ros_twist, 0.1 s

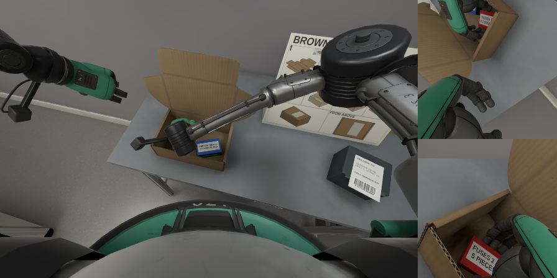R 363 98 24, 0 1 -100, 98 18 0, 48, tips 15 13 124, 21 76 125, 4 76 125, -12 75 122, -27 72 109. L 445 307 174, 60 33 -73, 1 91 42, 34, tips 15 -22 124, 24 -71 125, 6 -72 125, -10 -40 66, -22 -40 59. Base. Head 0 57. Camera 91 0 514, 50 0 -87, 0 -100 0

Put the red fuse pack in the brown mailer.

right_twist: {linear: {x: 0.000, y: 0.000, z: 0.000}, angular: {x: 0.00, y: 0.00, z: 0.00}}
right_gripper: {position: 0.054}
right_thumb: {thumb_x: 0.000, thumb_y: 0.000, thumb_z: 0.000}
right_index: {index_x: 0.000, index_y: 0.016, index_z: 0.000}
right_middle: {middle_x: 0.000, middle_y: 0.016, middle_z: 0.000}
right_ring: {ring_x: 0.000, ring_y: 0.017, ring_z: 0.000}
right_little: {little_x: 0.000, little_y: 0.024, little_z: 0.000}
left_twist: {linear: {x: 0.000, y: 0.000, z: 0.000}, angular: {x: 0.00, y: 0.00, z: 0.00}}
left_gripper: {position: 0.034}
left_thumb: {thumb_x: 0.000, thumb_y: 0.000, thumb_z: 0.000}
left_index: {index_x: 0.000, index_y: 0.000, index_z: 0.000}
left_middle: {middle_x: 0.000, middle_y: 0.000, middle_z: 0.000}
left_ring: {ring_x: 0.000, ring_y: 0.000, ring_z: 0.000}
left_little: {little_x: 0.000, little_y: 0.000, little_z: 0.000}
cmd_vel: {linear: {x: 0.000, y: 0.000}, angular: {z: 0.00}}
head: {pan: 0.00, tilt: 0.00}
